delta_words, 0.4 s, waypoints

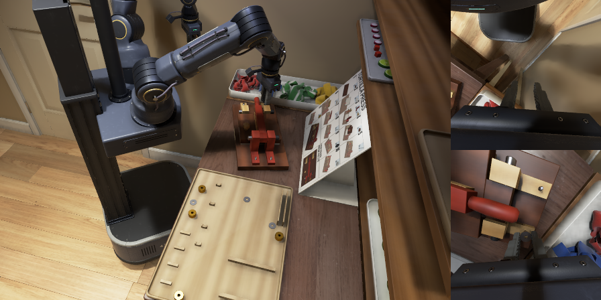R 193 776 1097, 0 100 0, -42 0 91, 20. L -124 663 1304, 0 100 0, -40 0 92, 30. Base. Camera 1601, 2 70 71, 100 -3 0

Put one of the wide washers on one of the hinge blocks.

R left 1 near 1 tipaway 0 close 20 L right 0 B500500500
